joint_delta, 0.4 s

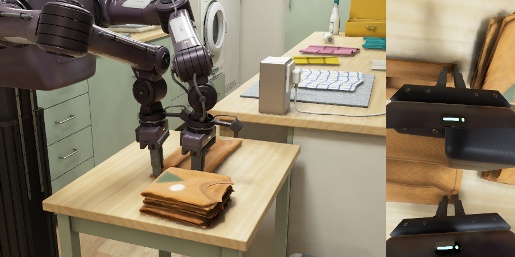R joints 93 24 -111 110 -71 -8 164, 404 -66 17, 7 0 -100, 18 -98 2, 15. L joints 92 -11 -115 54 -71 19 -23, 513 -71 17, -7 0 -100, 0 -100 0, 15. Torso joints 707. Base. Camera 914 -1089 494, -36 88 -31, 93 37 -1

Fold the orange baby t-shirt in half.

R498501498500503498498494 L497499498498501500499493 B500500500
